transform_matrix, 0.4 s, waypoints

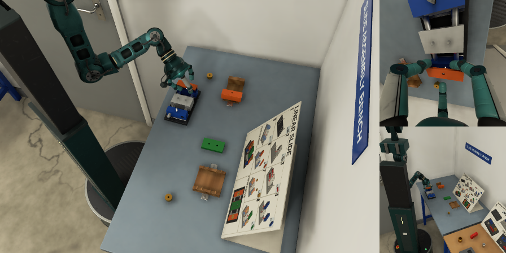R 338 -198 71, 18 -22 -96, 25 95 -17, 55, tips 0 -35 152, 22 13 153, -40 23 154. Base. Camera -224 -876 1128, 34 42 -84, 70 -71 -6
matrix: -0.952 0.247 0.181 0.338 0.206 0.954 -0.217 -0.198 -0.226 -0.169 -0.959 0.071; gripper: 0.055; thumb: 0.000 -0.035 0.152; index: 0.022 0.013 0.153; middle: -0.040 0.023 0.154
base: 0.000 0.000 0.000

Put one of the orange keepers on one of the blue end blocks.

matrix: -0.952 0.247 0.181 0.332 0.206 0.954 -0.217 -0.201 -0.226 -0.170 -0.959 0.070; index: 0.023 0.013 0.153
